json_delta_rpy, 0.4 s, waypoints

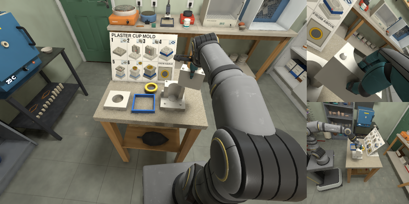R 478 -63 221, 5 1 -100, 88 -47 4, 19, tips 12 24 104, 17 54 105, 4 56 106. Base. Head -5 49. Camera 17 152 580, 65 -5 -76, -8 -100 0

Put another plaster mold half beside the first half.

{"arm": {"position": {"x": -22.0, "y": 72.5, "z": -28.8}, "rotation": {"roll": 0.1, "pitch": -0.9, "yaw": 17.8}, "grip": 0.05, "thumb": {"thumb_x": 1.6, "thumb_y": 17.3, "thumb_z": -5.7}, "index": {"index_x": 0.0, "index_y": -11.5, "index_z": -3.7}, "middle": {"middle_x": 0.3, "middle_y": -7.4, "middle_z": -2.6}}, "base": {"forward": 0.3, "left": 0.8, "turn_left": 0.0}, "head": {"pan": -1.0, "tilt": 0.2}}
